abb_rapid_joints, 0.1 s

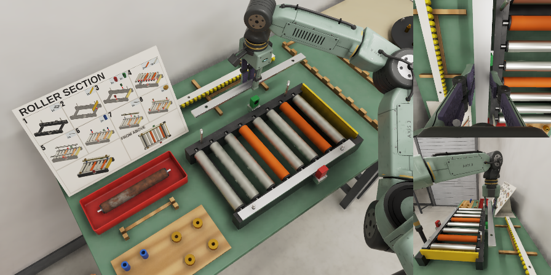R joints 46 115 -84 82 114 -99 129, 773 -11 1021, 1 -1 -100, -100 0 -1, 24. Torso joints 619. Base. Camera 236 486 1815, 46 -29 -84, -55 -84 -2
MoveAbsJ [45.8,115.4,-83.8,81.6,113.9,-99.2,128.9], vmax, fine, tool0;
g_MoveTo 24.5;
Set_torso [619.2];
Set_base [0.0,0.0,0.0];

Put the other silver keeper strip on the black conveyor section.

MoveAbsJ [46.2,114.2,-79.6,87.1,113.9,-100.8,135.1], vmax, fine, tool0;
g_MoveTo 11.7;
Set_torso [617.6];
Set_base [-0.1,-0.1,0.0];
